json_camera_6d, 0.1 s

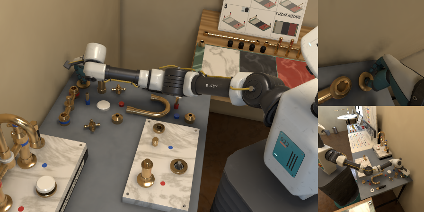R -323 -112 1424, -11 70 71, -57 -63 53, 12, tips 15 27 124, 15 66 125, 6 43 75, -9 40 66, -21 39 59. Base. Camera 938, 8 -72 -69
{"arm": {"position": [-0.323, -0.112, 1.424], "rotation": [-0.814, 0.347, -0.465, -0.570, -0.627, 0.531], "gripper": 0.012, "thumb": [0.015, 0.027, 0.124], "index": [0.015, 0.066, 0.125], "middle": [0.006, 0.043, 0.075], "ring": [-0.009, 0.040, 0.066], "little": [-0.021, 0.039, 0.059]}, "base": [0.000, 0.000, 0.000]}

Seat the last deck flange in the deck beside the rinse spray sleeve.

{"arm": {"position": [-0.323, -0.113, 1.425], "rotation": [-0.814, 0.347, -0.465, -0.570, -0.627, 0.531], "gripper": 0.013, "thumb": [0.015, 0.027, 0.124], "index": [0.015, 0.066, 0.125], "middle": [0.006, 0.044, 0.074], "ring": [-0.009, 0.040, 0.066], "little": [-0.021, 0.039, 0.060]}, "base": [0.000, 0.000, 0.000]}
